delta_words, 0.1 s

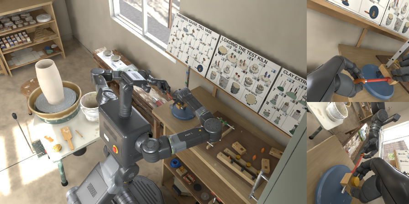R 178 1204 1324, 37 89 27, -61 1 79, 26, tips 15 27 124, 25 69 126, 6 67 126, -10 42 57, -22 41 52. L 96 1229 1457, 47 51 -72, -84 0 -55, 8, tips 15 -35 124, 23 -57 125, 6 -60 125, -10 -43 56, -22 -42 51. Base. Camera 1315, 0 67 74, 100 0 0

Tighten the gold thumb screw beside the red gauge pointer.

R left 1 up 1 ccw 20 tipleft 1 open 2t500499500i500500500m500502500r500501499l500500500 L right 0 close 8t499491497i500503500m501506497r500500500l500500500 B500500500
